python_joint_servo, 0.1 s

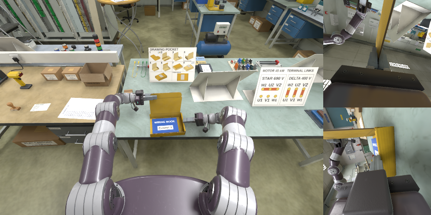R joints 22 85 6 59 -111 -80 115, 541 -160 63, 14 93 -33, 3 -34 -94, 0. L joints 8 88 -4 47 -92 -93 55, 623 41 215, 8 -100 1, 99 8 -9, 7. Torso joints 805. Base. Head 0 50. Camera 20 0 827, 64 0 -77, 0 -100 0
right.servo_j([0.380, 1.483, 0.107, 1.029, -1.932, -1.390, 2.003])
right.gripper.move(0.000)
left.servo_j([0.136, 1.543, -0.076, 0.812, -1.604, -1.619, 0.955])
left.gripper.move(0.007)
torso.move(0.805)
base.move(0.000, 0.000, 0.000)
head.move(-0.002, 0.873)

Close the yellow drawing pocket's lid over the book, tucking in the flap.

right.servo_j([0.378, 1.484, 0.109, 1.031, -1.934, -1.380, 2.001])
left.servo_j([0.135, 1.544, -0.078, 0.809, -1.605, -1.618, 0.959])
left.gripper.move(0.000)
head.move(0.000, 0.873)
